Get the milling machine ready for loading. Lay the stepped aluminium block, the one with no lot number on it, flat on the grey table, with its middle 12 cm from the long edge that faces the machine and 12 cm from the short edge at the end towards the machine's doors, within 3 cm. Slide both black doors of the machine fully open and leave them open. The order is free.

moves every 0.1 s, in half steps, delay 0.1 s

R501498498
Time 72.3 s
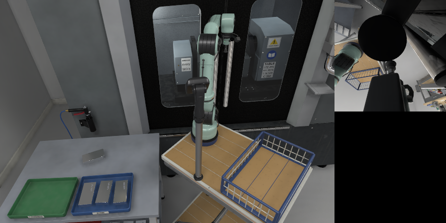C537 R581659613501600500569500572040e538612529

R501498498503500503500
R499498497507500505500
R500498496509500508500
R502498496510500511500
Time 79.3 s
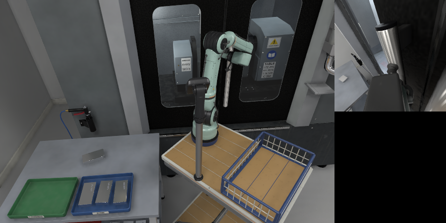C537 R567666625424501565565500576040e549614540

hold
hold
hold
hold
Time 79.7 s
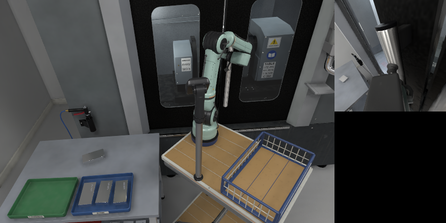C537 R566666625424501565565500576040e548614540

hold
hold
hold
hold
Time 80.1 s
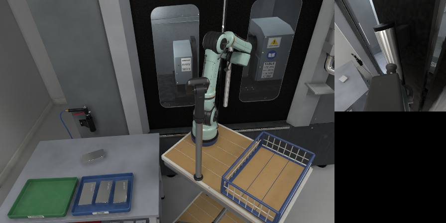C537 R566666625424501565565500576040e548614540

hold
hold
hold
hold
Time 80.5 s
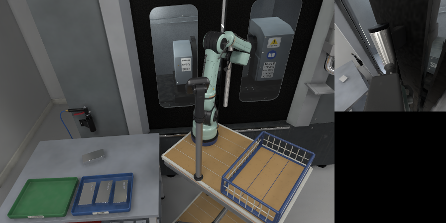C537 R565666627423501564564500577040e549614541

hold
R483500508
R479500504
R473498501
R468498499
